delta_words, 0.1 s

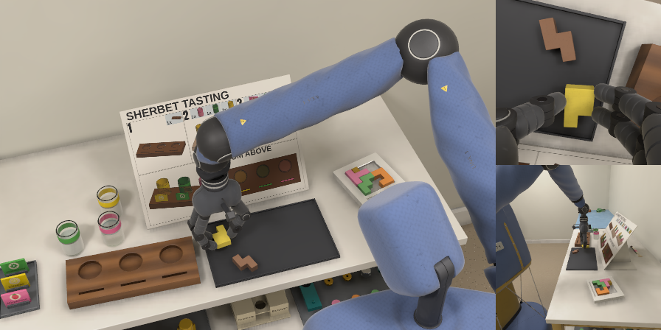R -132 1335 1097, 0 100 0, -92 0 -38, 31, tips 0 -26 176, 15 27 178, -15 27 178. Base. Camera 1389, -4 71 70, 100 5 0

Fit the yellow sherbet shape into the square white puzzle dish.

R right 4 up 4 away 1 ccw 1 close 14t500507498i500494498m500495499 B500500500
